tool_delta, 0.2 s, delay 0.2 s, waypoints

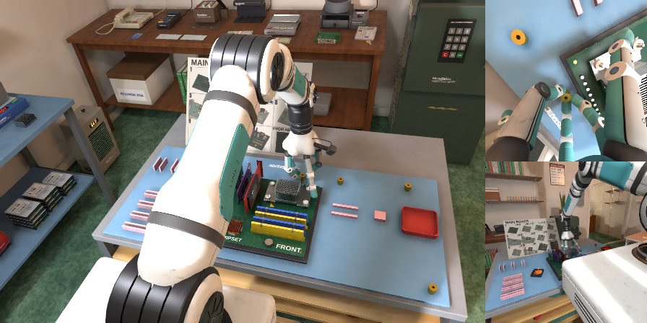R 102 752 792, 1 99 -14, -99 3 14, 14, tips 0 -15 147, 102 -34 138, 9 12 146, -9 13 147, -103 -34 138. Base. Camera 792, -7 65 75, 100 10 0

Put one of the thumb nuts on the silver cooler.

R512506452494501545486t500505498i504498496m498498499r502496498l501501501 B500501500
